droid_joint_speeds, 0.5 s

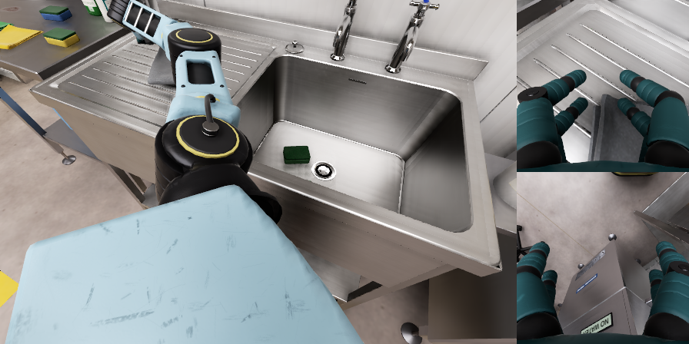R joints 144 54 -126 110 -59 91 136, 418 -242 1033, 0 0 -100, 0 100 0, 112, tips 19 -66 131, 19 66 131, -19 66 131, -19 -66 131. L joints 72 75 100 43 142 54 -140, 42 965 956, 21 79 -57, 98 -19 9, 35, tips 19 26 131, 19 -26 131, -19 -26 131, -19 26 131. Torso joints 610. Camera 77 71 1301, 20 56 -80, 94 -34 0

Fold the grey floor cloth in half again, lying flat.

[0.00, 0.00, 0.00, 0.00, 0.00, 0.00, 0.00, 0.00, 0.000, 0.000, 0.000, 0.000, 0.000, 0.000, 0.000, 0.000, 0.000, 0.000, 0.000, 0.000, 0.00, -0.02, 0.08, 0.01, -0.02, -0.04, -0.05, 0.68, 0.000, 0.000, 0.000, 0.000, 0.000, 0.000, 0.000, 0.000, 0.000, 0.000, 0.000, 0.000, 0.000]
